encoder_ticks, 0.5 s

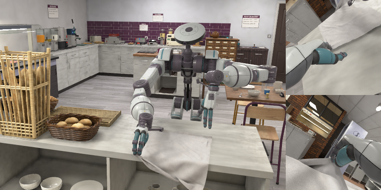R joints 100 12 -79 33 -20 -21 97, 1185 -125 958, 72 1 -70, 70 1 72, 0, tips 22 55 150, 30 68 153, 6 69 153. L joints 118 50 -89 105 77 -82 55, 720 194 1015, -34 1 -94, -94 0 34, 57, tips 82 -62 139, 33 -142 146, 5 -139 156. Torso joints 440. Camera 2397 190 1599, -94 -23 -27, -24 97 1
3191,2181,1152,2428,1825,1813,3155,0,22,55,150,30,68,153,6,69,153,3391,2618,1040,3244,2926,1110,2677,57,82,-62,139,33,-142,146,5,-139,156,440

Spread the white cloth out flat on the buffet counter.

3191,2181,1152,2428,1824,1813,3155,0,23,64,147,29,61,150,6,66,152,3391,2618,1040,3244,2926,1110,2677,35,73,-127,93,38,-177,120,6,-189,126,440
